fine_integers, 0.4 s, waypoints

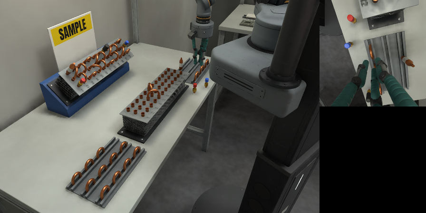R 503 -170 100, -1 1 -100, 58 82 0, 22. Base. Camera -292 692 678, 64 -49 -60, -61 -79 0
50327,-17002,9982,-9458,-29848,-54,2177,0,0,0

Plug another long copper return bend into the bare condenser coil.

50383,-17581,5108,-9393,-30039,72,2177,-21,-13,3
